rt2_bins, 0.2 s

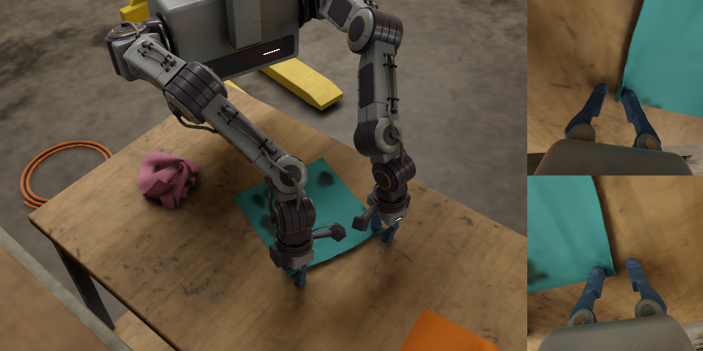R 495 -102 16, 0 0 -100, 100 2 0, 31. L 495 107 16, 0 0 -100, -100 -2 0, 21. Base. Camera 1017 -397 927, -62 29 -73, 46 89 -4

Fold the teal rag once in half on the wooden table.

0 128 128 128 128 128 128 255 128 128 128 128 128 128 255 128 128 128
